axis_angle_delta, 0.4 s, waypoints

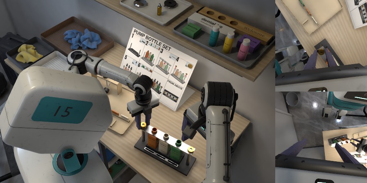R 395 -195 470, 0 0 -100, 0 100 0, 128. L 439 175 150, 0 0 -100, 100 -6 0, 35. Base. Camera 16 -464 1226, 35 57 -74, 84 -54 -1

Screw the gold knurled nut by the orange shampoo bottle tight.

right position: 0.0 0.0 0.0
left position: 0.1 0.0 0.0; rotation: 0.00 0.00 1.00 15.5; gripper: 2.0
base: 0.0 0.0 0.0
